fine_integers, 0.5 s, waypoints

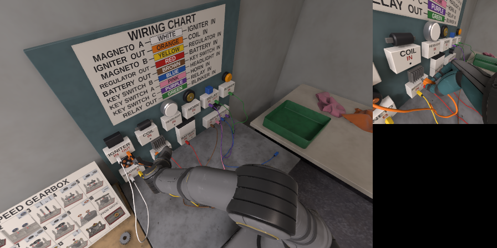R 552 118 231, 66 11 -75, 27 -96 10, 2, tips 16 28 104, 13 48 106, 6 37 53. Base. Camera 124 252 800, 60 -40 -69, -62 -78 -8
55195,11821,23059,-28968,-4564,-11157,170,1604,2842,10406,1332,4807,10553,571,3738,5278,0,0,0

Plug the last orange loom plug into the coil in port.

61329,10313,23896,-30372,-649,-11271,0,1382,4220,9919,1635,3246,9951,569,3743,5274,0,52,1
